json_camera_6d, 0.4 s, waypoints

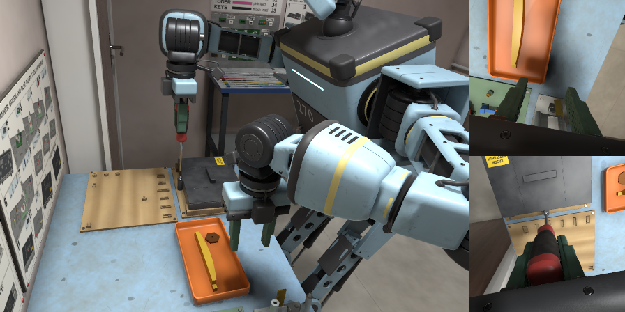R -133 -79 844, -11 88 47, 32 48 -82, 29. L 29 157 636, -9 87 49, 96 -6 28, 51. Base. Camera 1399, 9 -87 -48
{"right": {"position": [-0.133, -0.079, 0.844], "rotation": [0.940, -0.065, 0.335, 0.324, 0.476, -0.817], "gripper": 0.029}, "left": {"position": [0.029, 0.157, 0.636], "rotation": [-0.269, -0.491, 0.829, 0.959, -0.057, 0.277], "gripper": 0.051}, "base": [0.000, 0.000, 0.000]}

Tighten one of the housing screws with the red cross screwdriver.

{"right": {"position": [-0.132, -0.067, 0.849], "rotation": [0.550, -0.336, 0.765, 0.829, 0.331, -0.450], "gripper": 0.000}, "left": {"position": [0.029, 0.157, 0.636], "rotation": [-0.269, -0.491, 0.829, 0.959, -0.057, 0.277], "gripper": 0.051}, "base": [0.001, -0.001, 0.001]}
